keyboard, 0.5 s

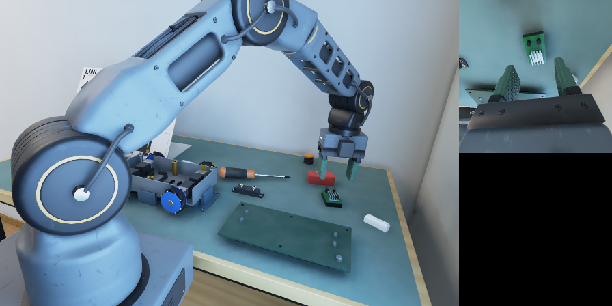R 269 282 633, 0 100 0, 99 0 -10, 58. Base. Camera 362, 1 35 94, 100 -3 0

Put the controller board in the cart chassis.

> d2 f8
